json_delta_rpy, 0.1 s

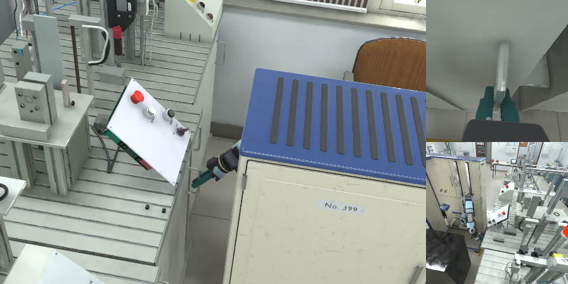R 552 -428 652, 65 1 -76, 1 -100 0, 9. Camera 350 978 2044, 8 -76 -64, -98 -16 7

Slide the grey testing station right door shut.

{"arm": {"position": {"x": 0.0, "y": -10.0, "z": 0.0}, "grip": 0.00}}
